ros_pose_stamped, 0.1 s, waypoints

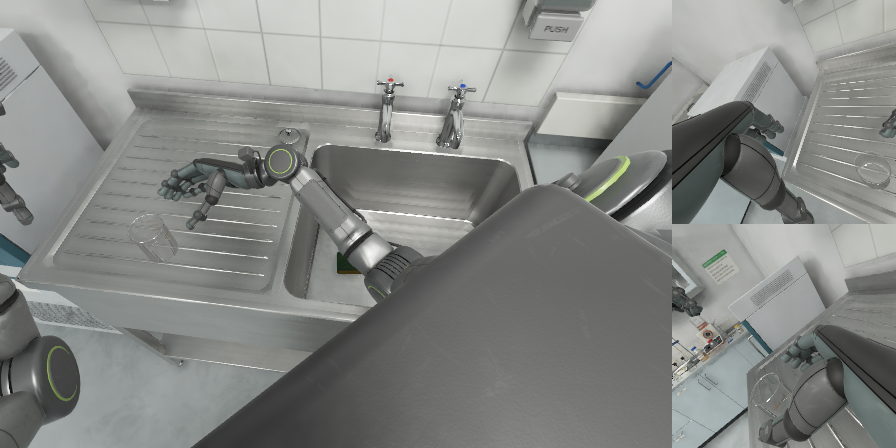R 678 -64 406, -8 92 -37, 100 8 0, 94, tips 18 0 148, 25 111 149, 5 112 149, -15 112 145, -33 112 128. L 705 131 580, 0 0 -100, -100 0 0, 114, tips 18 13 147, 25 -124 148, 5 -124 149, -15 -125 145, -33 -123 122. Camera 114 -45 1001, 45 -35 -82, -61 -79 0
right_pose: {position: {x: 0.6778, y: -0.0640, z: 0.4057}, orientation: {x: -0.561, y: -0.610, z: -0.380, w: 0.411}}
right_gripper: {position: 0.0936}
right_thumb: {thumb_x: 0.0178, thumb_y: -0.0001, thumb_z: 0.1479}
right_index: {index_x: 0.0253, index_y: 0.1110, index_z: 0.1492}
right_middle: {middle_x: 0.0046, middle_y: 0.1115, middle_z: 0.1494}
right_ring: {ring_x: -0.0153, ring_y: 0.1117, ring_z: 0.1451}
right_little: {little_x: -0.0326, little_y: 0.1119, little_z: 0.1278}
left_pose: {position: {x: 0.7051, y: 0.1308, z: 0.5796}, orientation: {x: 0.707, y: -0.707, z: -0.001, w: 0.000}}
left_gripper: {position: 0.1142}
left_thumb: {thumb_x: 0.0179, thumb_y: 0.0126, thumb_z: 0.1470}
left_index: {index_x: 0.0251, index_y: -0.1241, index_z: 0.1484}
left_middle: {middle_x: 0.0047, middle_y: -0.1245, middle_z: 0.1491}
left_ring: {ring_x: -0.0149, ring_y: -0.1253, ring_z: 0.1447}
left_little: {little_x: -0.0334, little_y: -0.1230, little_z: 0.1224}

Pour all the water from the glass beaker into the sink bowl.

finished: true
